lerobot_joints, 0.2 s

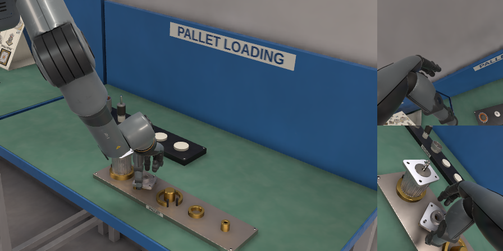R joints -43 57 -22 101 -8 -3 48, 257 -399 49, 0 0 -100, 98 22 0, 76, tips 17 0 123, 28 93 125, 6 93 125, -13 40 67. L joints 110 41 -69 77 -101 88 -121, 577 -54 647, 0 0 -100, -100 0 0, 96, tips 17 13 122, 29 -106 123, 6 -107 125, -18 -107 121. Torso joints 892. Camera -696 -1005 769, 80 40 -45, 47 -88 5
{"right_j1.pos": -43.1, "right_j2.pos": 56.8, "right_j3.pos": -21.6, "right_j4.pos": 100.8, "right_j5.pos": -7.9, "right_j6.pos": -3.1, "right_j7.pos": 48.3, "right_grip.pos": 80, "right_thumb_x.pos": 16.8, "right_thumb_y.pos": -0.2, "right_thumb_z.pos": 123.5, "right_index_x.pos": 27.8, "right_index_y.pos": 92.8, "right_index_z.pos": 124.9, "right_middle_x.pos": 5.6, "right_middle_y.pos": 92.8, "right_middle_z.pos": 124.6, "right_ring_x.pos": -13.1, "right_ring_y.pos": 40.4, "right_ring_z.pos": 66.6, "left_j1.pos": 109.8, "left_j2.pos": 41.0, "left_j3.pos": -69.2, "left_j4.pos": 76.5, "left_j5.pos": -100.6, "left_j6.pos": 88.0, "left_j7.pos": -120.8, "left_grip.pos": 100, "left_thumb_x.pos": 16.8, "left_thumb_y.pos": 12.6, "left_thumb_z.pos": 122.0, "left_index_x.pos": 29.1, "left_index_y.pos": -106.0, "left_index_z.pos": 123.5, "left_middle_x.pos": 5.6, "left_middle_y.pos": -106.9, "left_middle_z.pos": 124.6, "left_ring_x.pos": -18.0, "left_ring_y.pos": -107.0, "left_ring_z.pos": 121.0, "t1.pos": 891.7}

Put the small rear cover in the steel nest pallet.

{"right_j1.pos": -45.9, "right_j2.pos": 60.5, "right_j3.pos": -19.5, "right_j4.pos": 105.3, "right_j5.pos": -6.9, "right_j6.pos": -4.4, "right_j7.pos": 49.9, "right_grip.pos": 80, "right_thumb_x.pos": 16.5, "right_thumb_y.pos": 0.4, "right_thumb_z.pos": 123.5, "right_index_x.pos": 27.8, "right_index_y.pos": 93.0, "right_index_z.pos": 124.9, "right_middle_x.pos": 5.6, "right_middle_y.pos": 93.4, "right_middle_z.pos": 124.5, "right_ring_x.pos": -13.3, "right_ring_y.pos": 40.5, "right_ring_z.pos": 66.1, "left_j1.pos": 109.8, "left_j2.pos": 41.0, "left_j3.pos": -69.2, "left_j4.pos": 76.5, "left_j5.pos": -100.6, "left_j6.pos": 88.0, "left_j7.pos": -120.8, "left_grip.pos": 100, "left_thumb_x.pos": 16.8, "left_thumb_y.pos": 12.6, "left_thumb_z.pos": 122.0, "left_index_x.pos": 29.1, "left_index_y.pos": -106.0, "left_index_z.pos": 123.5, "left_middle_x.pos": 5.6, "left_middle_y.pos": -106.9, "left_middle_z.pos": 124.6, "left_ring_x.pos": -18.0, "left_ring_y.pos": -107.0, "left_ring_z.pos": 121.0, "t1.pos": 891.7}
